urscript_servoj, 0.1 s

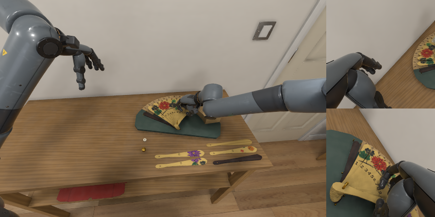R joints 95 41 -121 89 66 -10 46, 652 -26 68, 4 1 -100, 68 73 4, 9, tips 17 29 108, 26 64 109, 6 44 74, -13 40 67. L joints 25 61 7 129 60 -103 37, 515 320 345, 0 0 -100, -100 0 0, 96, tips 17 13 122, 29 -106 123, 6 -107 125, -18 -107 121. Torso joints 678. Base. Head 8 45. Camera 130 13 615, 70 10 -71, 14 -99 0
servoj([1.6599, 0.7231, -2.1179, 1.5576, 1.1520, -0.1712, 0.8044]) # right
rq_move(232) # right
set_thumb([0.017, 0.029, 0.108]) # right
set_index([0.026, 0.064, 0.109]) # right
set_middle([0.006, 0.044, 0.074]) # right
set_ring([-0.013, 0.040, 0.067]) # right
servoj([0.4381, 1.0639, 0.1166, 2.2456, 1.0515, -1.8020, 0.6446]) # left
rq_move(0) # left
set_thumb([0.017, 0.013, 0.122]) # left
set_index([0.029, -0.106, 0.123]) # left
set_middle([0.006, -0.107, 0.125]) # left
set_ring([-0.018, -0.107, 0.121]) # left
set_torso([0.678])
set_base([0.000, 0.000, 0.0000])
set_head([0.1450, 0.7913])

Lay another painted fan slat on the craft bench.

servoj([1.6035, 0.7276, -2.0787, 1.5395, 1.0824, -0.1819, 0.8233]) # right
rq_move(231) # right
set_index([0.025, 0.065, 0.109]) # right
set_ring([-0.013, 0.040, 0.066]) # right
servoj([0.4400, 1.0642, 0.1172, 2.2450, 1.0528, -1.8030, 0.6448]) # left
set_base([0.000, 0.000, -0.0004])
